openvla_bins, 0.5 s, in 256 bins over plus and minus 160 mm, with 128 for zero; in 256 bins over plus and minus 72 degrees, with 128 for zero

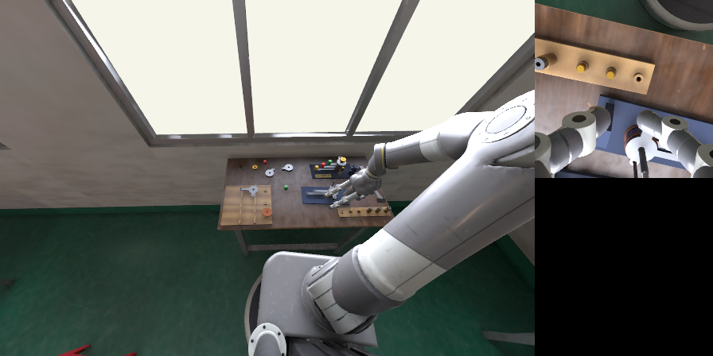R 396 92 815, 0 59 81, -98 15 -11, 24, tips 0 -25 176, 30 125 157, 0 23 178, -30 125 157. Base. Camera 1596, 0 -59 -81

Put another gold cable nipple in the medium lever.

145 153 145 128 109 103 40 128 128 128 128 128 128 128 128 128 128 128 128 128 128 128
